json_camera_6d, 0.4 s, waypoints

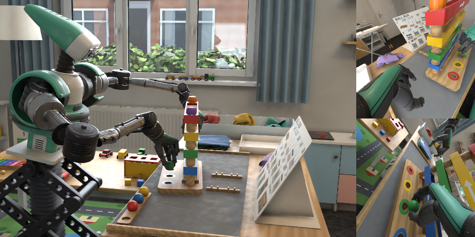R -33 177 1614, 27 96 6, 41 -17 90, 24, tips 15 26 123, 23 66 125, 6 65 124, -10 43 55, -22 42 51. L 55 61 1918, -25 96 -14, -81 -12 57, 32, tips 14 -14 124, 15 -80 125, 6 -44 74, -10 -40 66, -21 -39 59. Base. Camera 549, 1 -98 -19
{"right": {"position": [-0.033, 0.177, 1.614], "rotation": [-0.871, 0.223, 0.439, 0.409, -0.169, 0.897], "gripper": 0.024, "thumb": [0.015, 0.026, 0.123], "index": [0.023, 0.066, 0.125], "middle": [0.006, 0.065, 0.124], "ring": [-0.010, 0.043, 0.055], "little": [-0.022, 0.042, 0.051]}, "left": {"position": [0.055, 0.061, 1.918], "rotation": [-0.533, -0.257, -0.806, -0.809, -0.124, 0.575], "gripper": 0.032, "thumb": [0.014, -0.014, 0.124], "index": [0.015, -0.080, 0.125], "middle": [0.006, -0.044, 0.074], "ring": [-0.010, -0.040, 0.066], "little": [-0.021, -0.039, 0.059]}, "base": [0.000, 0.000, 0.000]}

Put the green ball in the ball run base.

{"right": {"position": [-0.033, 0.179, 1.615], "rotation": [-0.870, 0.223, 0.440, 0.409, -0.170, 0.896], "gripper": 0.009, "thumb": [0.016, 0.032, 0.122], "index": [0.023, 0.063, 0.125], "middle": [0.006, 0.063, 0.123], "ring": [-0.011, 0.043, 0.056], "little": [-0.021, 0.042, 0.051]}, "left": {"position": [0.054, 0.060, 1.917], "rotation": [-0.533, -0.261, -0.805, -0.808, -0.126, 0.576], "gripper": 0.033, "thumb": [0.014, -0.014, 0.124], "index": [0.015, -0.080, 0.125], "middle": [0.006, -0.044, 0.073], "ring": [-0.010, -0.040, 0.066], "little": [-0.021, -0.039, 0.059]}, "base": [0.000, 0.000, 0.000]}
